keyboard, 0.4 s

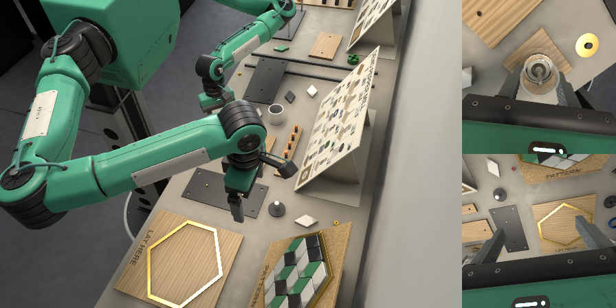R -27 674 448, 0 100 0, -37 0 -93, 110. L -119 912 899, 7 98 -21, -95 0 -31, 51. Base. Camera 975, -7 77 64, 100 10 0

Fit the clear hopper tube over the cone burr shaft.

L> a1 x10
